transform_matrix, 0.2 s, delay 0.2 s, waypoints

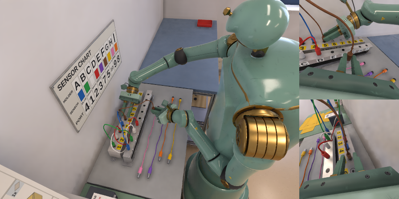R 578 -11 86, 7 84 -54, 100 -9 0, 24. L 423 -49 115, 78 -46 -43, -51 -86 0, 14. Base. Camera 269 549 836, 20 -67 -72, -97 -24 -5
right matrix: 0.045 0.996 0.074 0.578 0.535 -0.087 0.840 -0.011 0.844 0.001 -0.537 0.086; gripper: 0.024
left matrix: 0.367 -0.505 0.781 0.423 -0.218 -0.863 -0.456 -0.049 0.904 -0.003 -0.427 0.115; gripper: 0.014
base: 0.000 0.000 0.000

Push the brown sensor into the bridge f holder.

right matrix: 0.050 0.996 0.072 0.577 0.578 -0.088 0.811 -0.025 0.814 0.001 -0.580 0.100
left matrix: 0.367 -0.507 0.780 0.423 -0.219 -0.862 -0.457 -0.049 0.904 -0.003 -0.427 0.115; gripper: 0.000
